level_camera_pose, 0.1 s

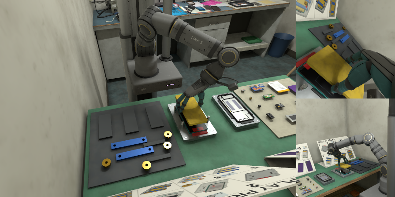R 145 461 468, -3 100 0, -97 -3 -24, 66, tips 12 0 105, 18 80 107, 3 78 105. Base. Camera 1337, -2 66 75, 100 4 0
R536615367497600500403497476066t500500500i500500500m500500500 B500500500

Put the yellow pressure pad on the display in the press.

R538617367497600500403497476051t499511501i500498500m500493500
